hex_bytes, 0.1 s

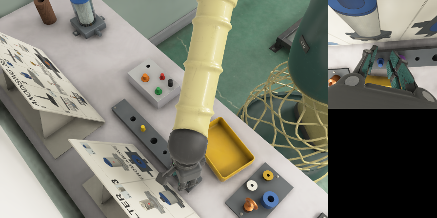R 44 822 259, 0 100 0, -35 0 94, 36. Camera 868, -1 86 51, 100 1 0

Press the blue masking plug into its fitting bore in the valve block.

800800800800800800FFF
